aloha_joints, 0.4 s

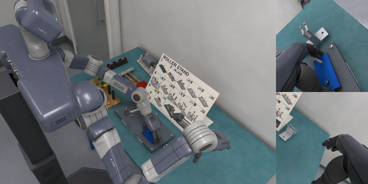R joints 89 62 -36 96 69 -104 -16, 363 -519 368, 0 0 -100, 100 0 0, 96, tips 15 -12 123, 21 106 124, 4 106 125, -13 107 122, -28 104 102. L joints -3 50 -84 61 72 -42 -32, 400 -178 35, 0 -1 -100, -2 100 -1, 84, tips 15 4 124, 24 -95 125, 6 -96 125, -11 -42 56, -22 -42 51. Torso joints 734. Base. Camera -109 -733 1130, 42 56 -71, 79 -61 0
[-0.051, 0.874, -1.466, 1.073, 1.249, -0.736, -0.566, 0.88, 0.015, 0.004, 0.124, 0.024, -0.095, 0.125, 0.006, -0.096, 0.125, -0.011, -0.042, 0.056, -0.022, -0.042, 0.051, 1.560, 1.088, -0.633, 1.677, 1.197, -1.824, -0.286, 1.00, 0.015, -0.012, 0.123, 0.021, 0.106, 0.124, 0.004, 0.106, 0.125, -0.013, 0.107, 0.122, -0.028, 0.104, 0.102, 0.734, 0.000, 0.000, 0.000]

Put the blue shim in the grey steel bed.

[-0.051, 0.875, -1.466, 1.074, 1.248, -0.737, -0.565, 0.97, 0.015, 0.008, 0.124, 0.024, -0.100, 0.125, 0.006, -0.101, 0.125, -0.010, -0.042, 0.056, -0.022, -0.041, 0.051, 1.560, 1.088, -0.633, 1.677, 1.198, -1.824, -0.286, 1.00, 0.015, -0.012, 0.123, 0.021, 0.106, 0.124, 0.004, 0.106, 0.125, -0.013, 0.107, 0.122, -0.028, 0.104, 0.102, 0.734, 0.000, 0.000, 0.000]
